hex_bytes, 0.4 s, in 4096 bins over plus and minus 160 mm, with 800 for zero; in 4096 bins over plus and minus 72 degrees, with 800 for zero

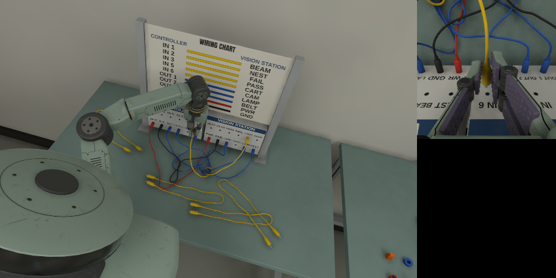R 47 902 829, 3 99 12, -97 0 25, 12. Base. Camera 1041, 9 75 66, 99 -12 0

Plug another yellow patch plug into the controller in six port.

7CE7FE80D800800800FFF800800800
